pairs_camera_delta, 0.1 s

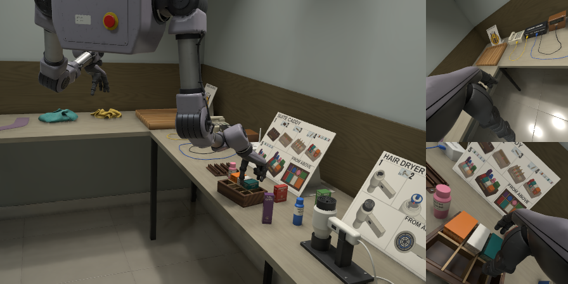R 152 148 1640, -5 96 27, 82 -11 56, 75, tips 15 1 124, 25 92 126, 5 92 126, -11 40 66, -27 38 59. L -542 -242 1980, -5 96 28, -31 25 -92, 96, tips 15 12 123, 26 -105 124, 5 -106 125, -16 -106 122, -40 -102 103. Base. Camera 668, 5 -96 -28

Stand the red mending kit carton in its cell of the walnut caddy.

R: position x=+3 y=-20 z=-6 grip=+1 thumb thumb_x=+0 thumb_y=+0 thumb_z=+0 index index_x=+0 index_y=+0 index_z=+0 middle middle_x=+0 middle_y=+1 middle_z=+0 ring ring_x=+0 ring_y=+0 ring_z=+0 little little_x=+0 little_y=+0 little_z=+0 | L: position x=+0 y=+0 z=+0
